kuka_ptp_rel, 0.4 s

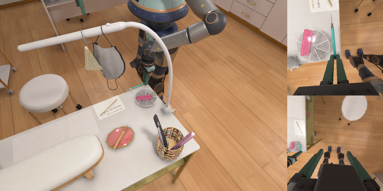R joints 92 4 -73 73 87 -107 70, 459 16 366, 0 0 -100, 0 -100 0, 80. L joints 16 79 -58 119 54 -57 -134, 282 359 54, 7 -1 -100, -1 -100 1, 7. Torso joints 440. Camera 613 932 793, -29 -53 -79, -87 49 0

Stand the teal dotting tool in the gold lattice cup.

L: PTP_REL {A1 0.14, A2 0.44, A3 0.18, A4 0.55, A5 0.34, A6 -0.24, A7 0.07}
L: GRIP(0.0)
